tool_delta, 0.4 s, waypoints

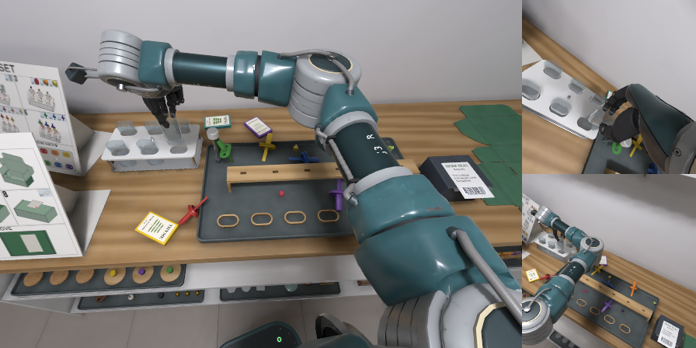R -240 384 472, 0 100 0, -5 1 100, 23, tips 15 26 124, 24 64 125, 6 64 125, -10 42 56, -22 41 51. Base. Head -21 53. Camera 1445, 0 80 60, 100 0 0

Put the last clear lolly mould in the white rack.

R503507524499501500485t501517495i499492497m500492497r500500501l500500500 B500500500
